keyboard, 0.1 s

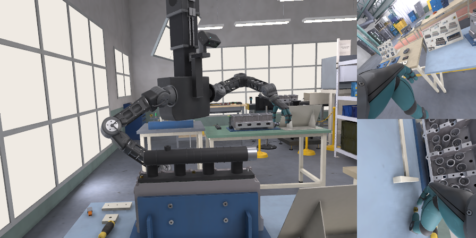R -146 582 1124, -55 76 -35, 49 -4 -87, 12, tips 17 28 106, 17 67 108, 7 43 74, -10 40 66. L 631 235 1548, -1 100 -1, -50 0 86, 80, tips 15 1 124, 23 -95 125, 6 -95 126, -10 -40 66. Base. Camera 583, -1 12 99, 100 5 0

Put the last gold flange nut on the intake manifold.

R> x6 thumb -1 3 0 index 0 -3 0 L> x1
